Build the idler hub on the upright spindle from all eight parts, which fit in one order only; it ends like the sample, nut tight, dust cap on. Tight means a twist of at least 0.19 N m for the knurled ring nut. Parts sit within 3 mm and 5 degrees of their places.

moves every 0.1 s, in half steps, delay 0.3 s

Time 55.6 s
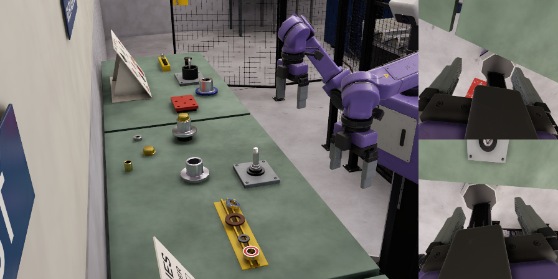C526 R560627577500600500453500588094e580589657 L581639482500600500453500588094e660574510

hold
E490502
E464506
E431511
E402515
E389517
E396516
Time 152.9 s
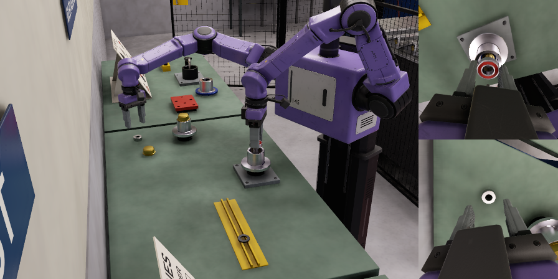C526 R422672645500600500574500568055e492602688 L532659569500600500530500595041e595554545

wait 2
L498502499
L498506499
L498508499
L498510499
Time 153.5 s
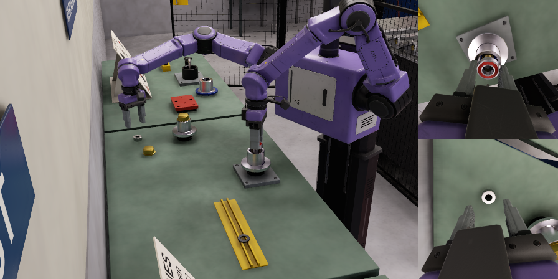C526 R422672645500600500574500568055e492602688 L532659569500600500530500595041e595554545

L501510498
L501510498
hold
L500504500
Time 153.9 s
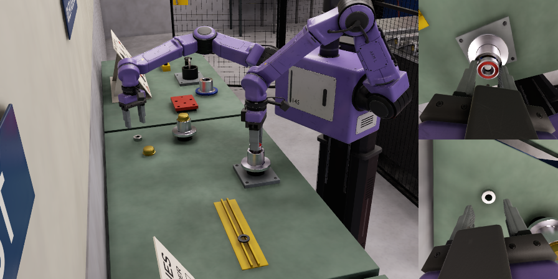C526 R422672645500600500574500568055e492602688 L532661569500600500530500595041e594554545

hold
hold
hold
hold
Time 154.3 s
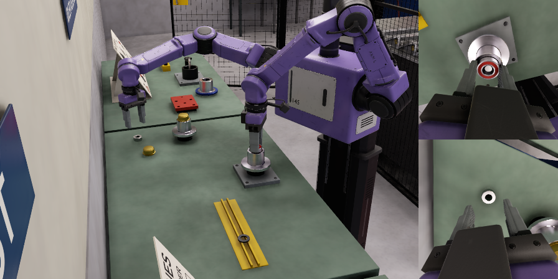C526 R422671645500600500574500568055e492602688 L532662569500600500530500595041e593555545

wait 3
L502502501
hold
L502504501
L500504500
L500506500
L500506500
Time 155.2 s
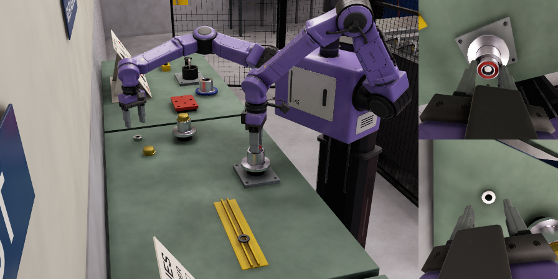C526 R422671645500600500574500568055e492602688 L532662569500600500530500595041e593555545

L500508500
hold
L500504500
L500504500
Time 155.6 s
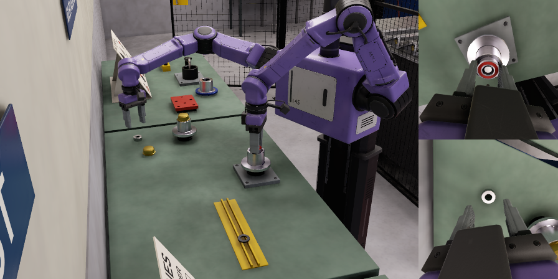C526 R422671645500600500574500568055e492602688 L532663569500600500530500595041e593555546

L500506500
L500508500
hold
L500500500
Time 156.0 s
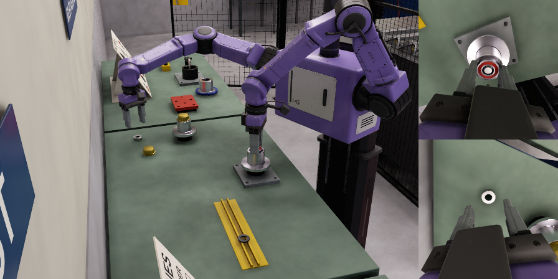C526 R422671645500600500574500568055e492602688 L532664569500600500530500595041e592555546

hold
hold
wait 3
L500500500500500500514
L500500500499500502509
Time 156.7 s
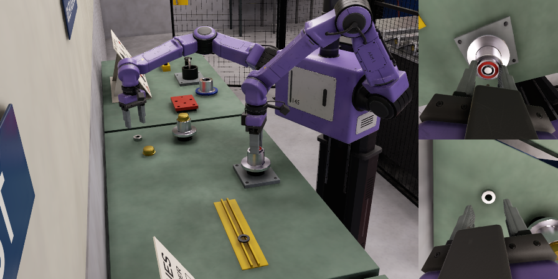C526 R422671645500600500574500568055e492602688 L532664569500600500530500595041e592555546

hold
hold
hold
hold
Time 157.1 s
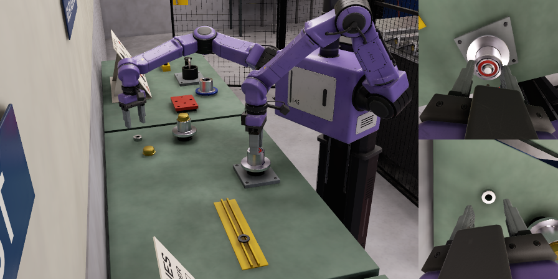C526 R422671645500600500574500568055e492602688 L532664569500600500530501595050e592555546

L500496500
L500494500499500497500
L500492500498500495500
L503492499498500490500
L504496500497500486500
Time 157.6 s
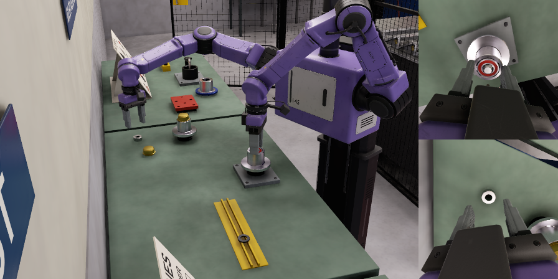C526 R422671645500600500574500568055e492602688 L532663569499600499530501595050e592555546

L505498498494500482471e478514495
L505498498494500478500
L505498498491500475500e464524492
L505498498492500473500e461530490
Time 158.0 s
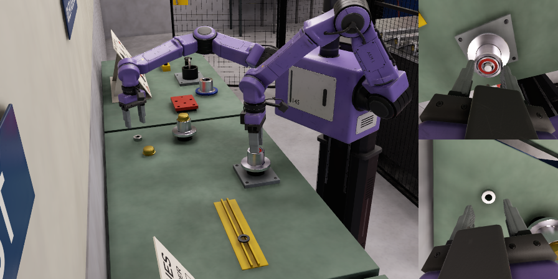C526 R422671645500600500574500568055e492602688 L532662569505600498530501595049e592555546

L505498498492500473500
L505498498492500473500
L505498498492500473500e461530501
L506498500492500473500e460532496
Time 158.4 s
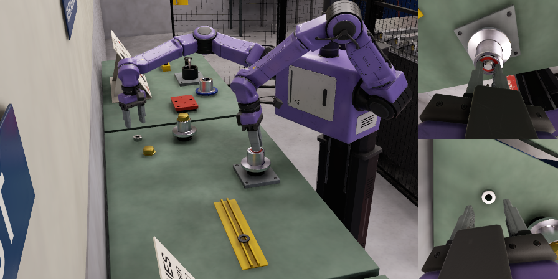C526 R422671645500600500574500568055e492602688 L533662568519598494530500595021e586559545

L504498500493500475500
L503498499493500480500e469530496
L503498499494500482500
L503498499496500488500e480524490
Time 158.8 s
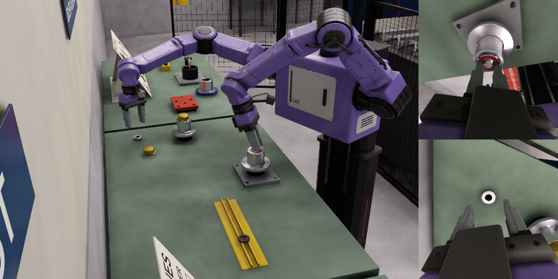C526 R422671645500600500574500568055e492601688 L534662568533594489530500596021e580564545

L503500499497500492500
Le492512488
L503500499499500497500
hold
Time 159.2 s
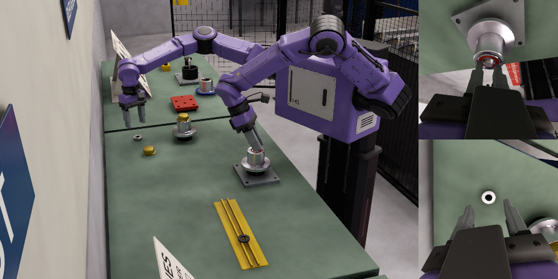C526 R422672645500600500574500568055e492601688 L534661568542590487530500595021e576568545

hold
hold
hold
L500500500
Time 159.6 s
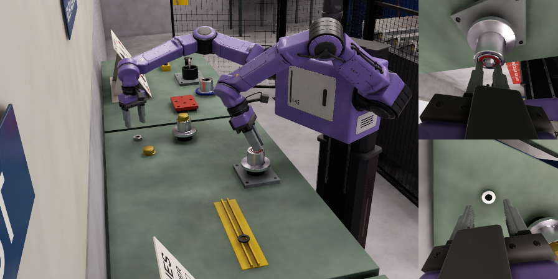C526 R422671645500600500574500568055e492602688 L534661568544589486530500596021e575569543

L498500499500500500497
hold
L498502499
hold
L500504500
L500504500
L500506500
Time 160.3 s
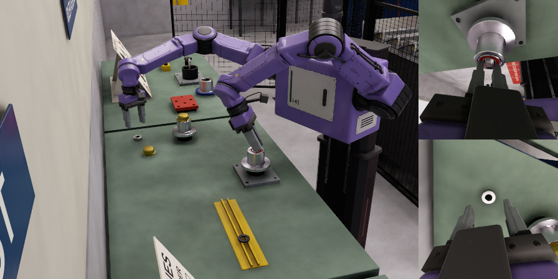C526 R422671645500600500574500568055e492602688 L534662568544589486530500596018e575570543

L500506500
L500506500
L500506500
L500508500
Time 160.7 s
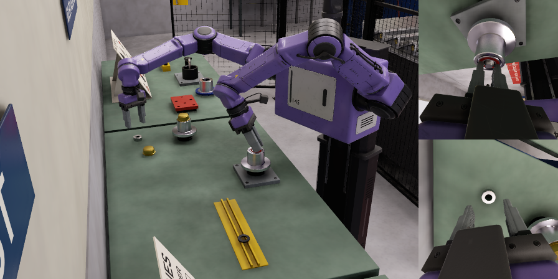C526 R422671645500600500574500568055e492602688 L534662568544589486530500596018e574570543

L500508500
L500508500
hold
L501504498
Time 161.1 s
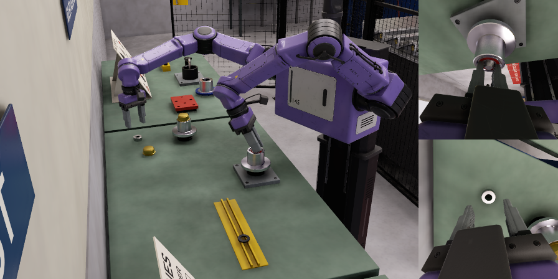C526 R422671645500600500574500568055e492602688 L534663568544589486530500596018e574570543

L501506498
hold
L500508500
hold
hold
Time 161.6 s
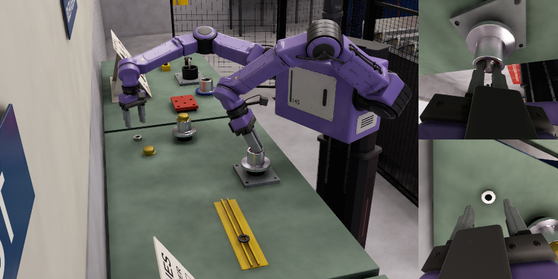C526 R422671645500600500574500568055e492602688 L534664568543589486530500595018e574571543

L500500500
hold
hold
hold
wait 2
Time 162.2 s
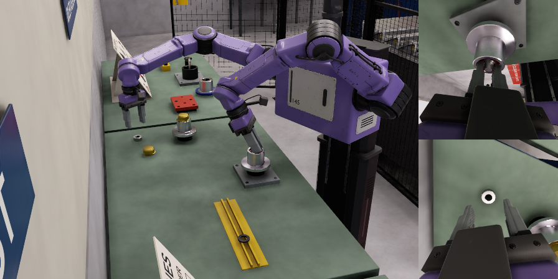C526 R422672645500600500574500568055e492602688 L534664568544589486530500595018e574571544

L503494499
L503486499
L501468498
L501452498
L498440490501504503500
L497440477503510503532
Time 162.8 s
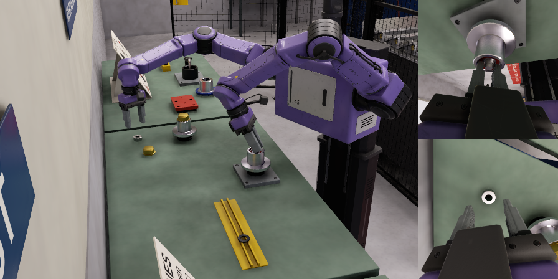C526 R422672645500600500574500568055e492602688 L534663568544589486530500596018e574570543

L489456448506520507500
L485478422509528510500
L481492401512534514500
L479500394512538514500e532508414
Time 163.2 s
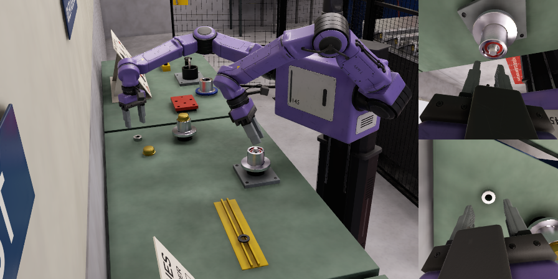C526 R422671645500600500574500568055e492602688 L533654566542590486533500595044e578566543

L478502391514538514500
L477504393513540516500
L477502393513540516500
L477502393511540515500
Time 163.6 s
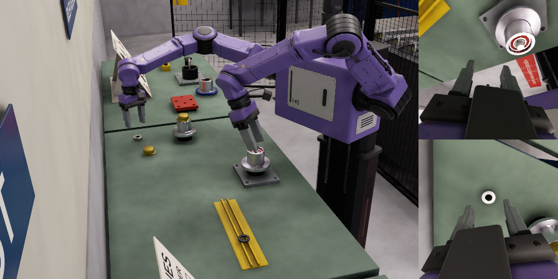C526 R422671645500600500574500568055e492602688 L530652551533593485550497587050e583565532

L477500393511538515500
L477500393511538515500
L477500393511538515500e543540423
L478502391511538515500
